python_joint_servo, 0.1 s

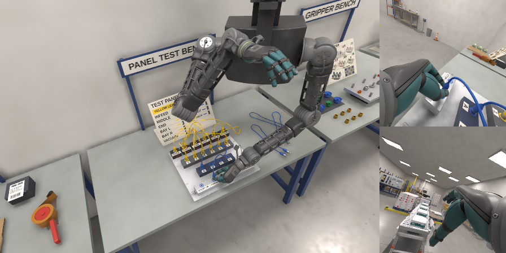R joints 59 12 -35 133 27 -82 47, 439 58 738, 47 60 -65, 63 28 72, 96, tips 15 -12 123, 21 106 124, 4 106 125, -13 107 122. L joints 3 8 -54 77 9 -12 64, 370 -160 79, -8 -80 -60, -100 9 1, 2, tips 17 -35 124, 17 -59 125, 7 -45 63, -10 -44 55. Torso joints 567. Base. Camera 1067 -33 1109, -70 -24 -68, -25 97 -9
right.servo_j([1.028, 0.208, -0.605, 2.326, 0.478, -1.427, 0.822])
right.gripper.move(0.096)
right.move_thumb(0.015, -0.012, 0.123)
right.move_index(0.021, 0.106, 0.124)
right.move_middle(0.004, 0.106, 0.125)
right.move_ring(-0.013, 0.107, 0.122)
left.servo_j([0.054, 0.134, -0.938, 1.350, 0.163, -0.215, 1.120])
left.gripper.move(0.002)
left.move_thumb(0.017, -0.035, 0.124)
left.move_index(0.017, -0.059, 0.125)
left.move_middle(0.007, -0.045, 0.063)
left.move_ring(-0.010, -0.044, 0.055)
torso.move(0.567)
base.move(0.000, 0.000, 0.000)

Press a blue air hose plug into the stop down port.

left.servo_j([0.056, 0.128, -0.940, 1.325, 0.163, -0.198, 1.118])
left.gripper.move(0.000)
left.move_thumb(0.018, -0.049, 0.120)
left.move_index(0.018, -0.044, 0.120)
